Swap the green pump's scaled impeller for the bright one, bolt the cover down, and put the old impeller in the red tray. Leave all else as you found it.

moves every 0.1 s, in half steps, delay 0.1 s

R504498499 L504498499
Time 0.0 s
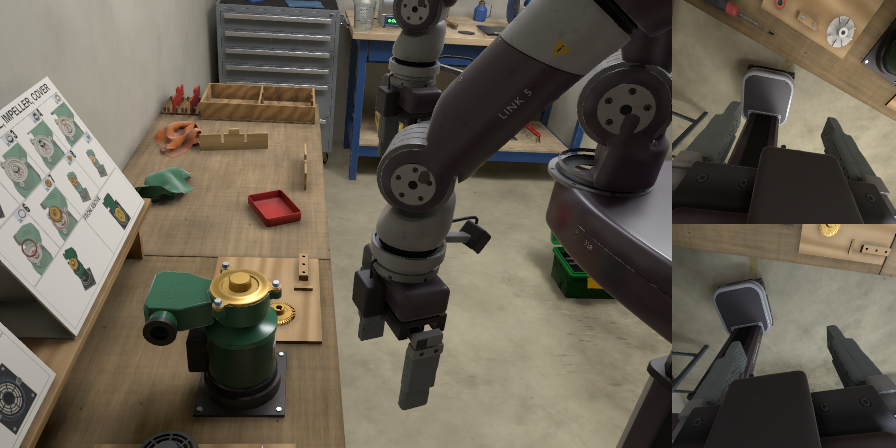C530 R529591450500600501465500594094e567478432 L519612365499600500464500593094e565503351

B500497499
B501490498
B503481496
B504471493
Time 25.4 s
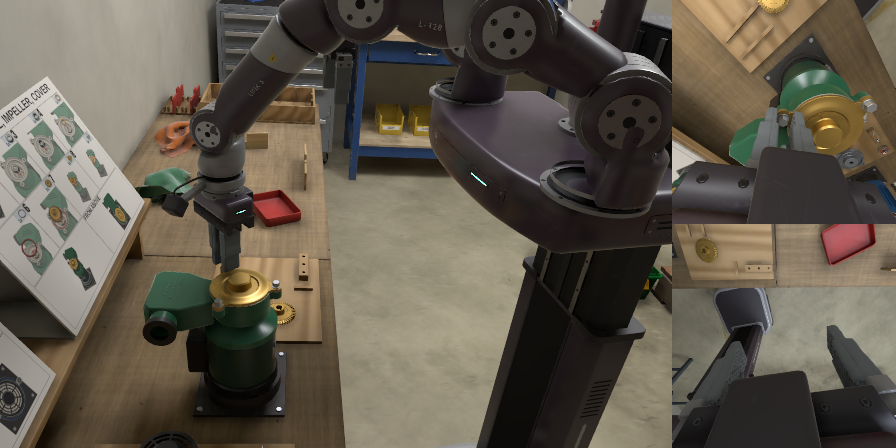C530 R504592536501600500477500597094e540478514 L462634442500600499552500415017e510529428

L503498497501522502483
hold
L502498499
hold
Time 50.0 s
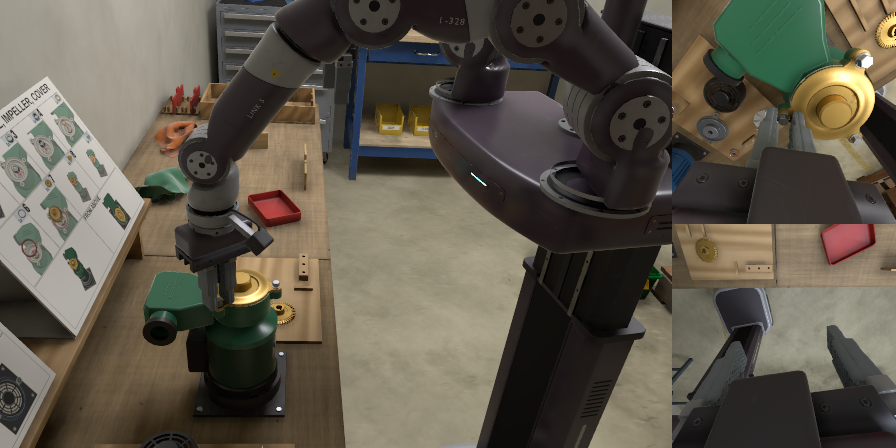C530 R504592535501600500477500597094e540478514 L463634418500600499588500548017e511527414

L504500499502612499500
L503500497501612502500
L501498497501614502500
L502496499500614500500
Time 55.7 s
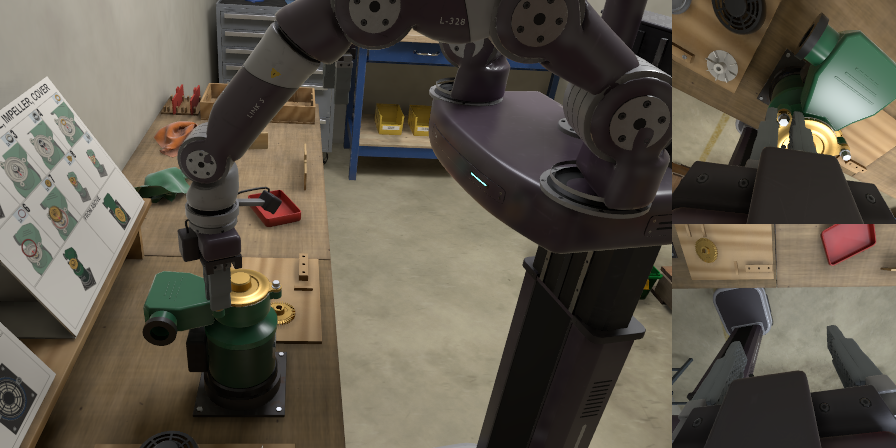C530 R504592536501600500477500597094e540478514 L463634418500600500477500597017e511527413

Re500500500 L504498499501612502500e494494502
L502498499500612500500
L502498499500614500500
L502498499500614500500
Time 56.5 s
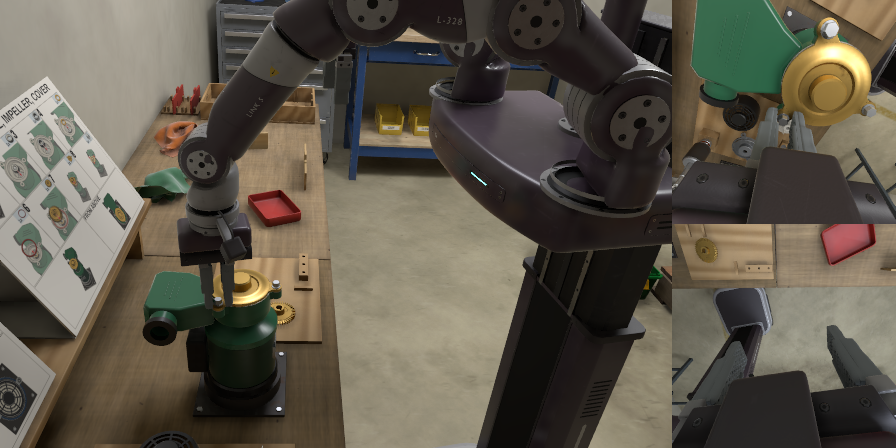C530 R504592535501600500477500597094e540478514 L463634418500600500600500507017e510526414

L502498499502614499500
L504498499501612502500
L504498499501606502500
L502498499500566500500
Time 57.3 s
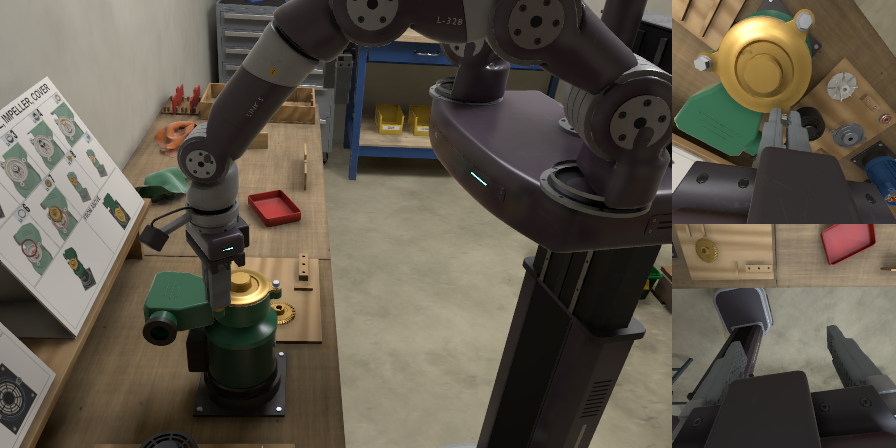C530 R504592535501600500477500597094e540478514 L463634418500600500555500416009e511526414

L501498497500492500500
L501498497500452500500
L501498497501408502500
L501498497500390500500
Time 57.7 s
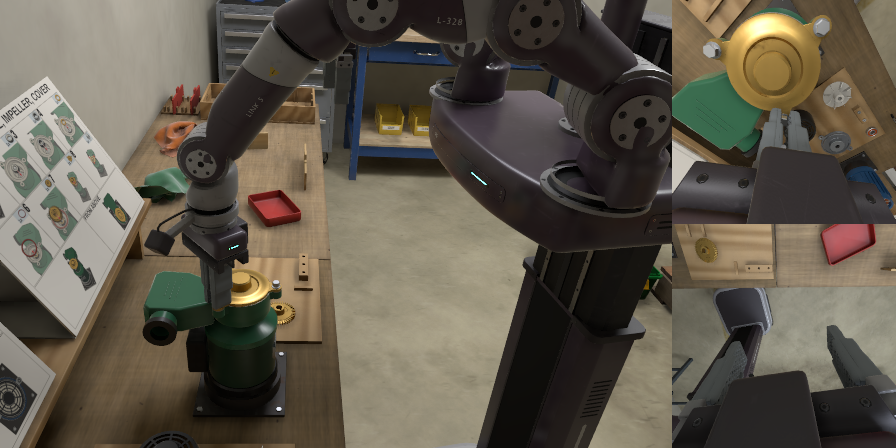C530 R504592536501600500477500597094e540478514 L463634418500600500581500442009e511526414

L503498497500388500500
L503498497498386501500
L503498497498386501500
L503498497500386500500
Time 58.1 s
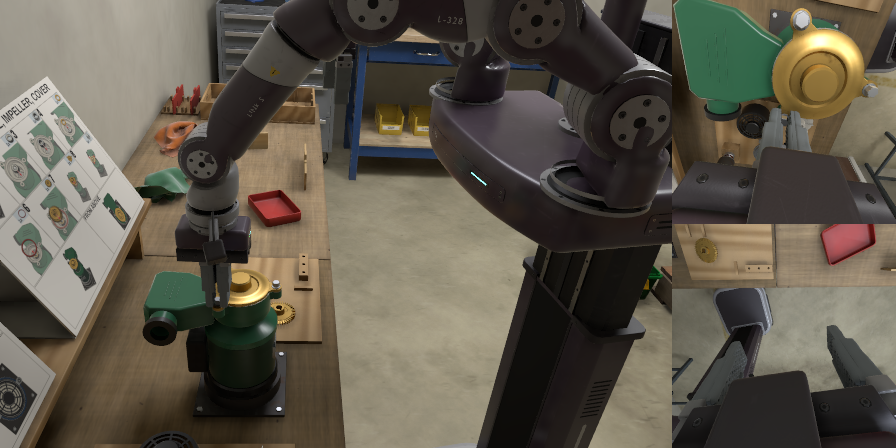C530 R504592536501600500477500597094e540478514 L463634418500600500597500525009e511526414

L503498497500388500500
L503498497500388500500
L503498497500386500500
L503498497499386498500
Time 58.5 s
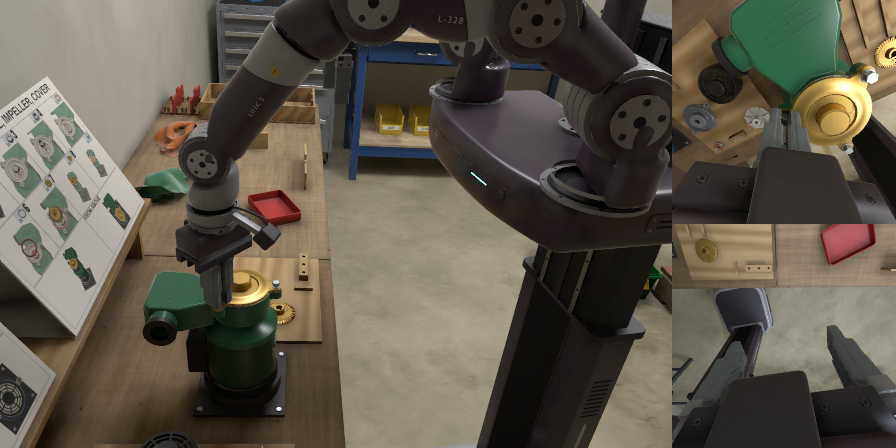C530 R504592536501600500477500597094e540478513 L463634418499600500544500590009e511526414

L503498497499386498500
L503498497500386500500
L503498497498386501500
L503498497498388501500
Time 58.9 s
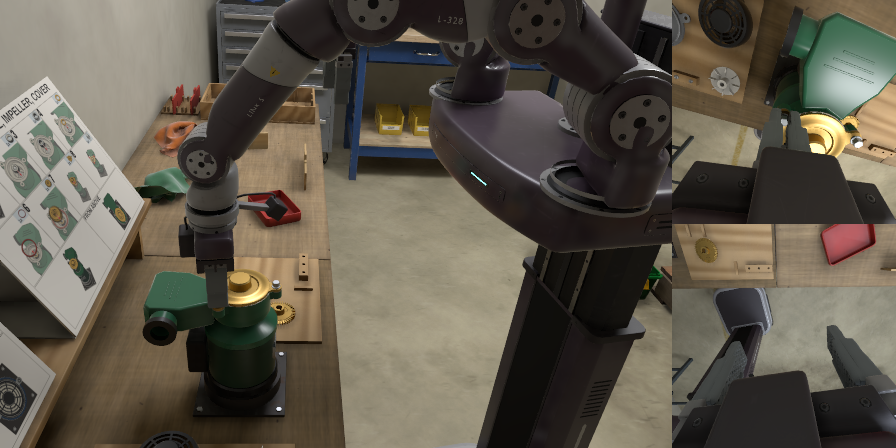C530 R504592536501600500477500597094e540478513 L463634418500600500459500591009e511526414

L503498497500386500500
L503498497500386500500
L504498499498386501500
L503498497498386501500
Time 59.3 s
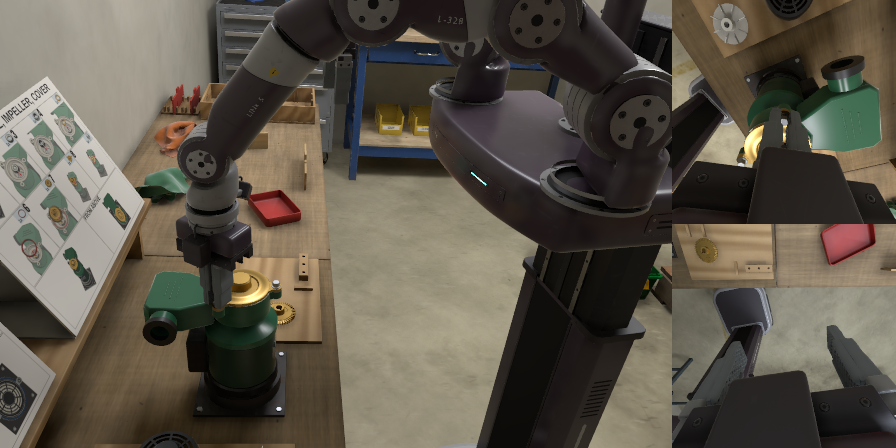C530 R504592536501600500477500597094e540478513 L463634418500600500404500527009e511526414

L503498497500386500500
L503498497500386500500
L503498497498386501500
L503498497498388501500
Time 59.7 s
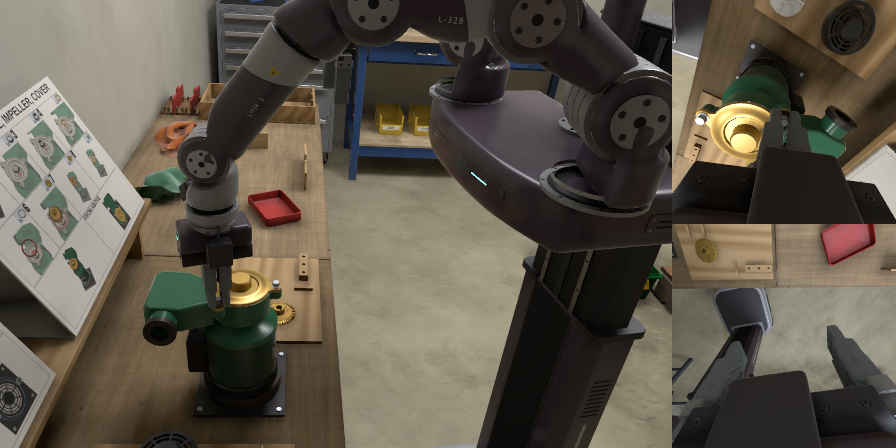C530 R504592536501600500477500597094e540478513 L463634418500600500417500444009e511526413

L501498497500396500500
L501498497500436500500
L501500497500478500500
hold
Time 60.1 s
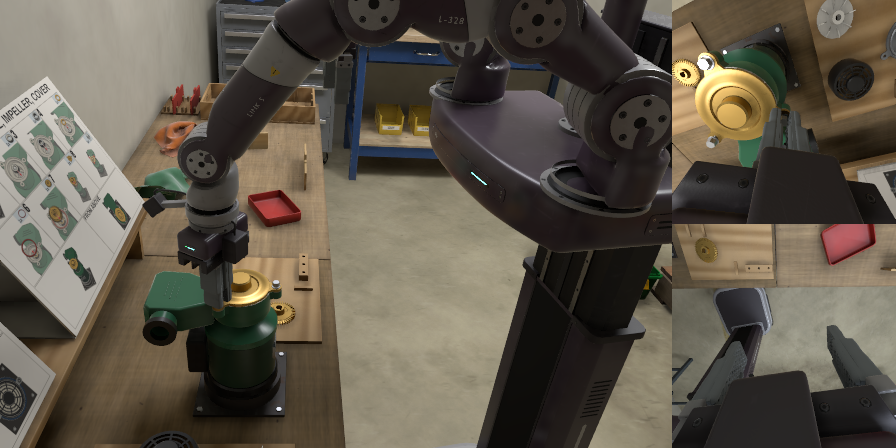C530 R504591536501600500477500597094e540478513 L463634418500600500455500411009e511526413

hold
L501500497498500501514
L503500497498500501508
hold
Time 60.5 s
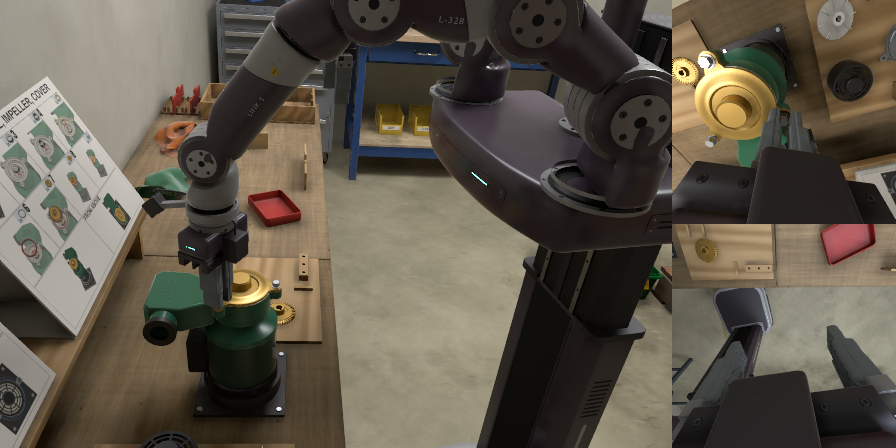C530 R504592536501600500477500597094e539478514 L463634417500600499455500410017e511526414

L502498499
L503496501500526500500
L504496499502574499500
L504498499502604499500
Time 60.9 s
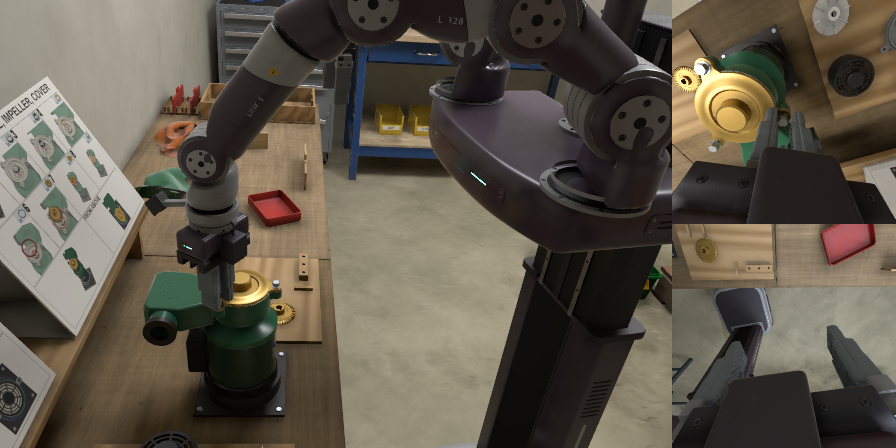C530 R504592535501600500477500597094e540478514 L463634418500600499442500419017e511526414

L502500499500612500500
L502500499501612502500
L502498499502614499500
L501496497502614499500
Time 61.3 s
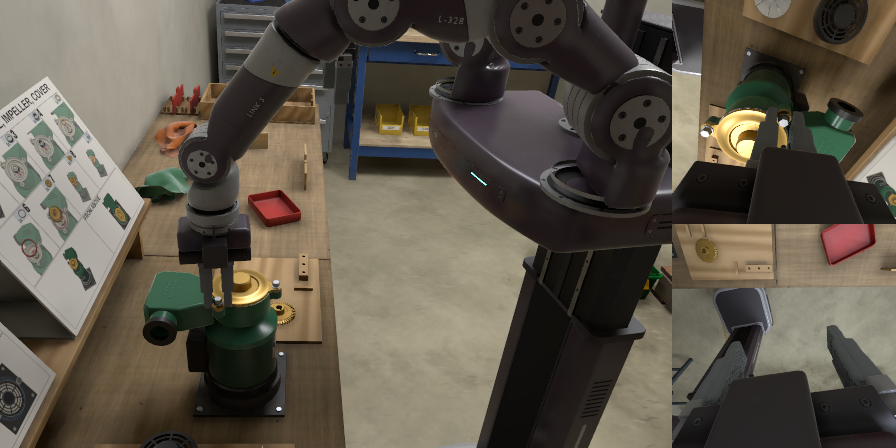C530 R504592535501600500477500597094e540478514 L463634418500600500400500503017e511526414

L501498497500612500500
L504498499500612500500
L504498499502614499500
L502498499502614499500
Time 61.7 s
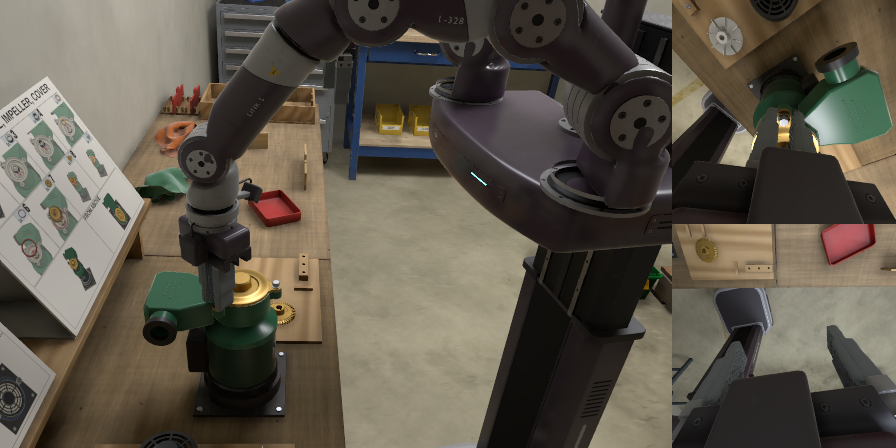C530 R504592535501600500477500597094e540478514 L463634418500600500430500571017e511526414

L502500499500612500500
L502498499500614500500
L502498499500614500500
L501498497503614501500
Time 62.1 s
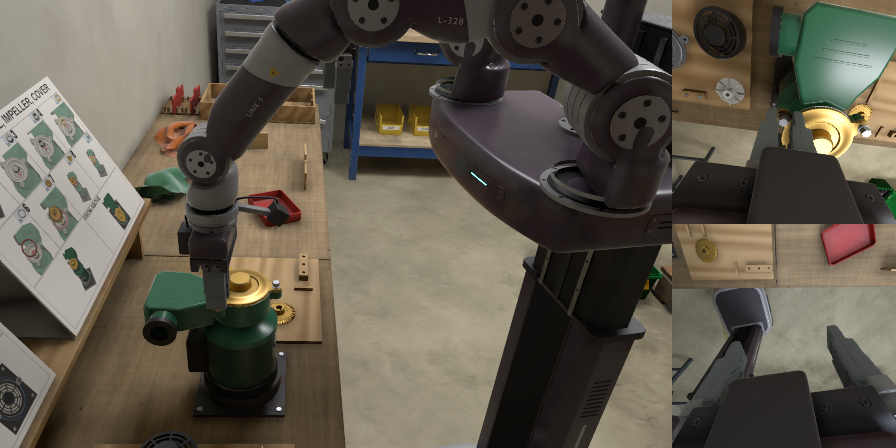C530 R504592535501600500477500597094e540478514 L463634418500600500509500600017e511527414

L503498497502612499500
L504498499500612500500
L502498499501612502500
L502498499501612502500
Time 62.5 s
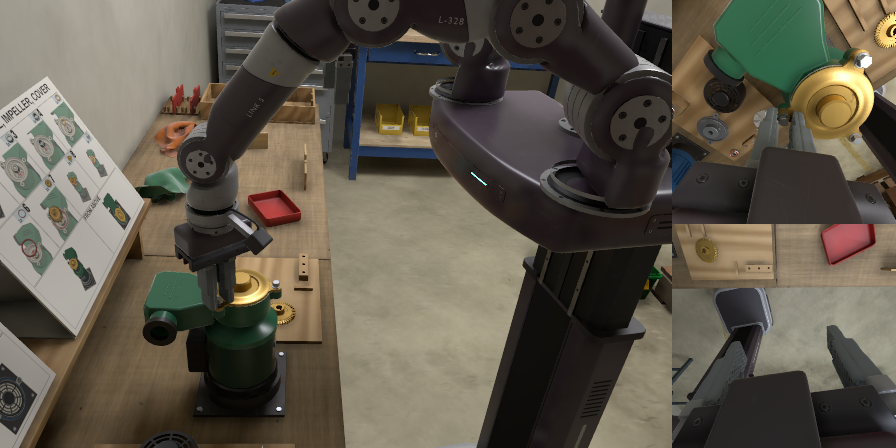C530 R504592535501600500477500597094e540478514 L463634418500600500582500557017e511527414

L504498499500614500500
L504498499500614500500
L501498497500612500500
L501498497500614500500
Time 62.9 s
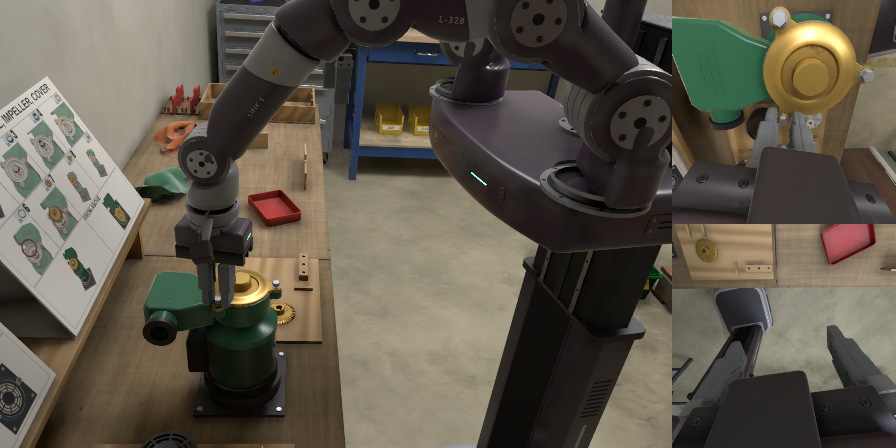C530 R504592535501600500477500597094e540478514 L463634418500600500593500464017e511526414

L502498499500614500500
L502498499503586501500
L504498499503542501500
L504498499500510500483
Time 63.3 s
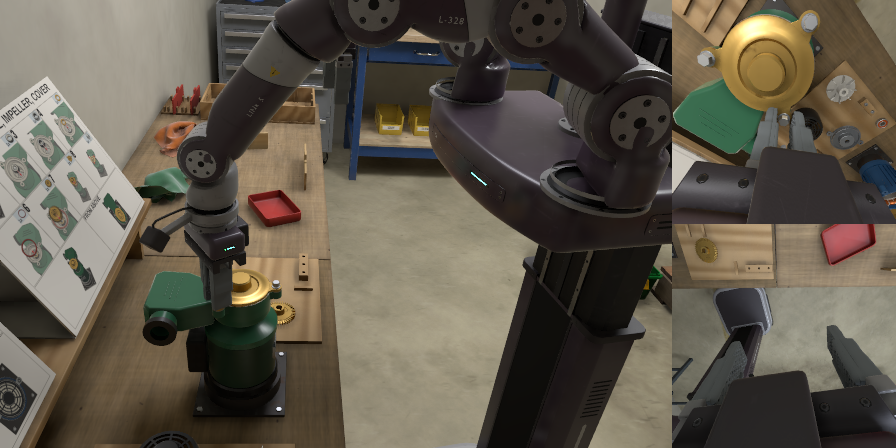C530 R504592536501600500477500597094e540478514 L463634418500600500555500416017e511526413

hold
hold
hold
L501500497500474500500
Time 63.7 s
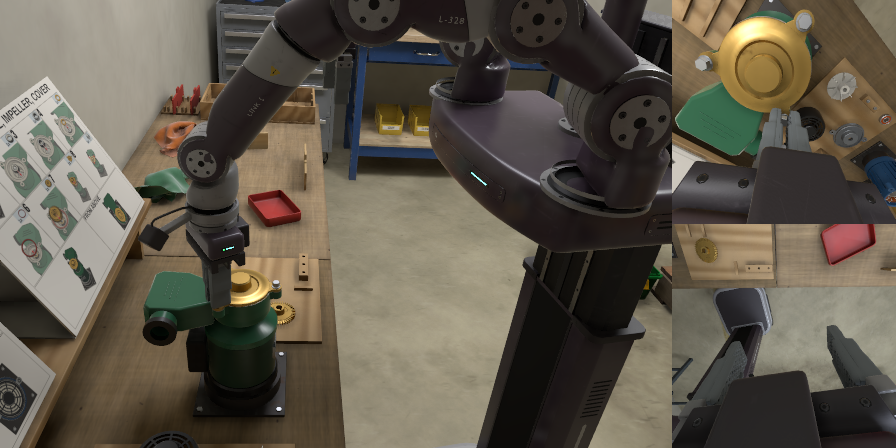C530 R504592536501600500477500597094e540478514 L463634418500600500555500416009e511526414

L501500497500428500500
L501500497498396501500
L501500497498386501500
L501500497500386500500
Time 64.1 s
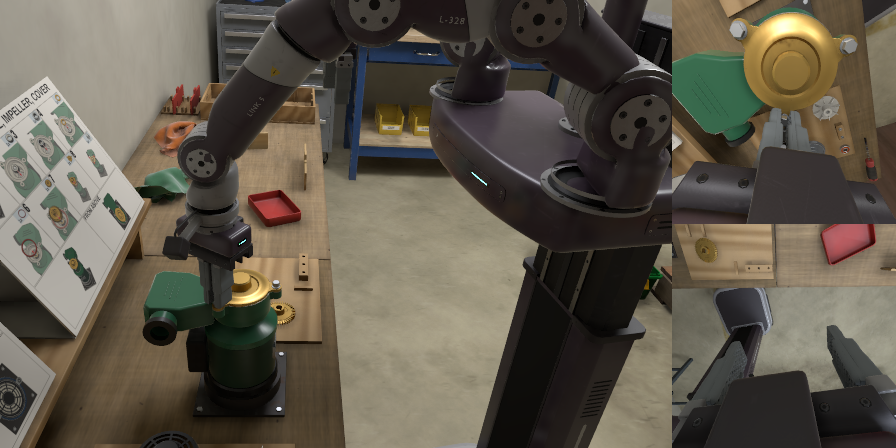C530 R504592536501600500478500597094e540478514 L463634418500600500592500460009e511527414

L503500497500388500500
L503500497498388501500
L503500497500386500500
L503500497500386500500
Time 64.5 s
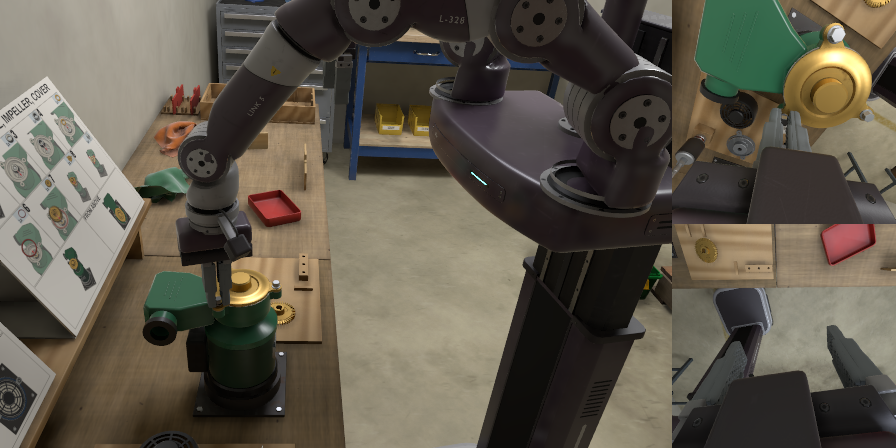C530 R504592536501600500477500597094e539478514 L463634418500600500590500544009e511526414

L503500497500386500500
L503500497500388500500
L503500497499386498500
L504500499499386498500
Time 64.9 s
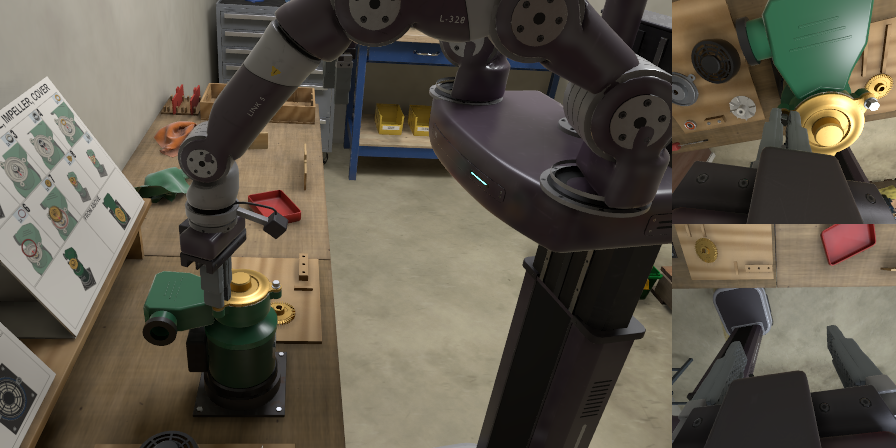C530 R504592536501600500477500597094e540478514 L463634418500600500512500599009e511526413

L504500499500388500500
L504500499500388500500
L504500499500386500500
L504500499498386501500
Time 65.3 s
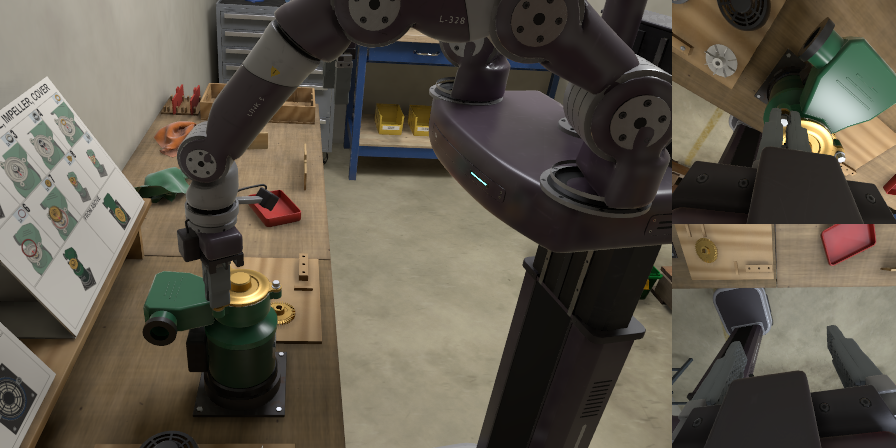C530 R504592535501600500477500597094e540478514 L463634418500600500432500573009e511526413

L504500499498388501500
L504498499500388500500
L504498499500386500500
L504496499500388500500
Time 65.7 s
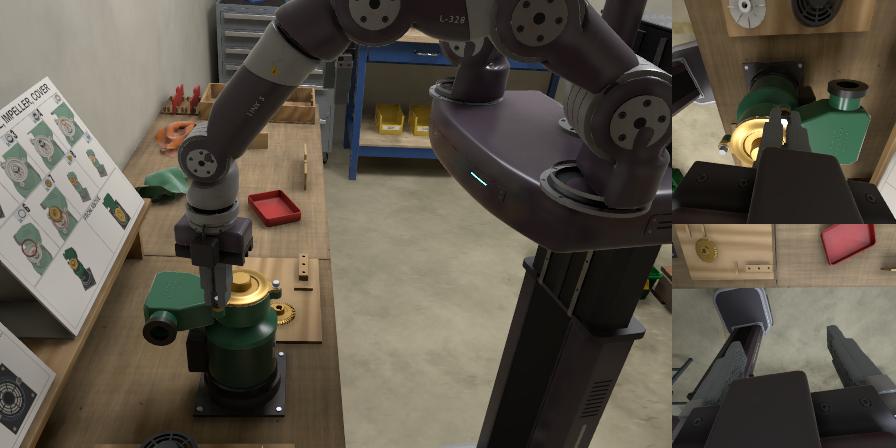C530 R504592535501600500477500597094e540478514 L463634418500600500400500495009e511526414

L502496499500386500500
L502494499500412500500
L502496499500460500500
L501498497500490500500
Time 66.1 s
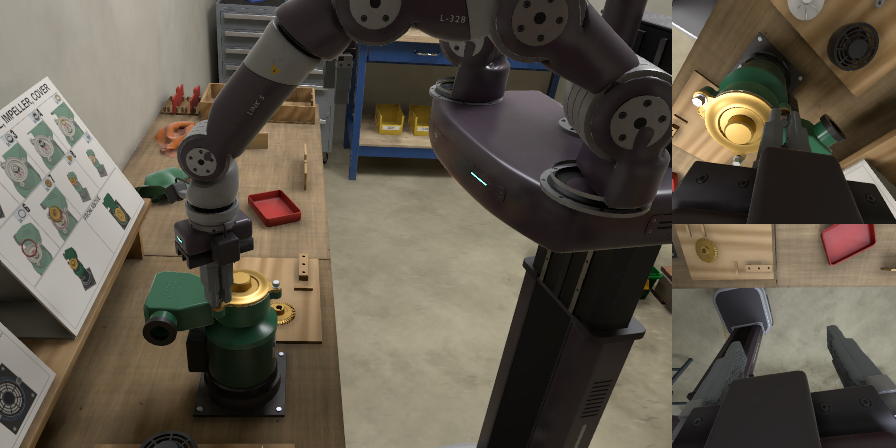C530 R504591535501600500477500597094e540478514 L463633418500600500421500438009e511526414

hold
hold
L504500499
L504502499500500500515
L502502499500500500508
